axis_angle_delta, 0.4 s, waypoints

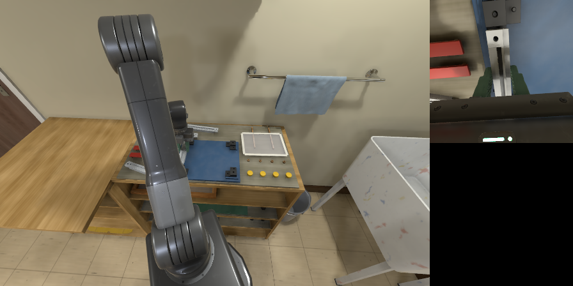R 497 -96 849, -6 2 -100, -42 -91 0, 29. Base. Camera -93 -30 1486, 65 -26 -72, -37 -93 0

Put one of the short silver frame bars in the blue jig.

position: 0.1 0.1 -0.7; rotation: 0.34 0.94 0.00 0.8; gripper: 0.0
base: 0.0 0.0 0.0
